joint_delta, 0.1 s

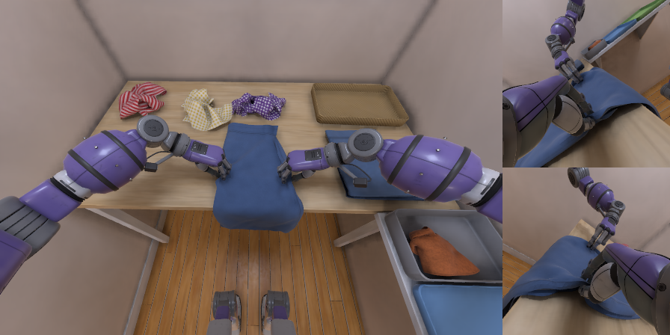R joints 68 57 -70 101 113 -43 -69, 419 -112 832, 2 28 -96, 9 96 28, 2, tips 15 38 123, 23 56 125, 6 55 124, -10 43 56. L joints 59 43 -50 92 103 -65 -74, 434 92 832, -2 -28 -96, 10 96 -28, 0, tips 17 -37 123, 24 -52 125, 5 -51 125, -10 -43 55. Torso joints 444. Base. Head 0 57. Camera 151 0 1314, 54 0 -84, 0 -100 0

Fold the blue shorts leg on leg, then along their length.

R492507519503527495479498t502518492i498488495m499491495r500499501 L501502514498524489494500t501480491i497511495m500510495r500501501
